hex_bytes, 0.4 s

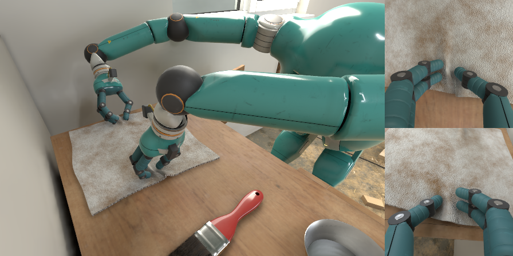R -231 343 553, 40 65 -65, -72 -22 -66, 20, tips 0 -18 145, 12 18 146, -12 19 146. L -91 342 334, -31 92 24, 82 13 56, 17, tips 0 17 145, 12 -17 147, -12 -18 147. Camera 1163, 0 57 82, 100 0 0

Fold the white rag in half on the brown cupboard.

7EE7F880F800800800EE180084380B8007BB80D8007C28057F980A80C800800800F6F8007B47FF8008498018008007F9
